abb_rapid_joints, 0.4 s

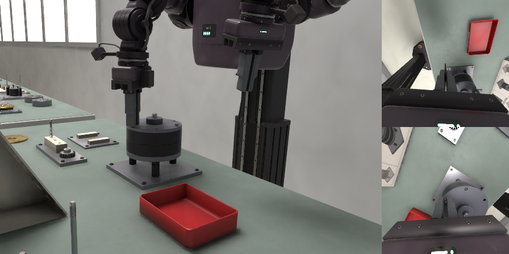R joints 118 -9 -127 85 -50 31 -118, 463 75 135, 0 0 -100, -82 -57 0, 9. L joints 159 76 -145 133 -84 26 40, 333 285 231, -4 -17 -98, 98 -21 -1, 5. Torso joints 777. Base. Camera 855 725 293, -64 -74 -22, -76 65 4
T_ROB_R: MoveAbsJ [118.3,-9.3,-127.2,85.1,-49.7,31.0,-118.0], vmax, fine, tool0;
T_ROB_R: g_MoveTo 9.1;
T_ROB_L: MoveAbsJ [159.3,76.3,-145.4,132.8,-84.2,26.5,39.7], vmax, fine, tool0;
T_ROB_L: g_MoveTo 4.6;
Set_torso [777.2];
Set_base [0.0,0.0,0.0];

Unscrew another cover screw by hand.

T_ROB_R: MoveAbsJ [118.2,-9.3,-127.2,85.1,-49.7,30.9,-118.0], vmax, fine, tool0;
T_ROB_R: g_MoveTo 24.1;
T_ROB_L: MoveAbsJ [159.3,76.4,-145.4,132.8,-84.3,26.5,39.7], vmax, fine, tool0;
T_ROB_L: g_MoveTo 0.0;
Set_base [-0.1,0.0,0.0];
